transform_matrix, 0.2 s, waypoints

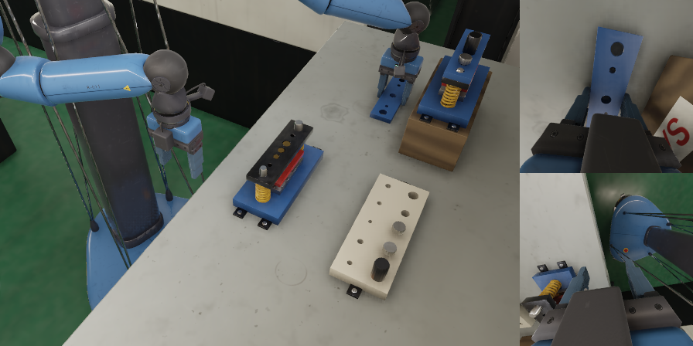R 289 -39 99, 0 0 -100, -97 -26 0, 68. L 417 570 15, 0 0 -100, 96 27 0, 56. Base. Camera 878 -406 789, -48 49 -73, 71 71 0
right matrix: 0.261 -0.965 -0.001 0.289 -0.965 -0.261 -0.002 -0.039 0.002 0.001 -1.000 0.099; gripper: 0.068
left matrix: -0.267 0.964 0.003 0.417 0.964 0.267 -0.002 0.570 -0.002 0.002 -1.000 0.015; gripper: 0.056
base: 0.000 0.000 0.000

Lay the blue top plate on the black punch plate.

right matrix: 0.269 -0.963 0.002 0.288 -0.963 -0.269 -0.002 -0.039 0.003 -0.001 -1.000 0.098
left matrix: -0.275 0.961 0.003 0.417 0.961 0.275 -0.001 0.570 -0.002 0.003 -1.000 0.055; gripper: 0.046
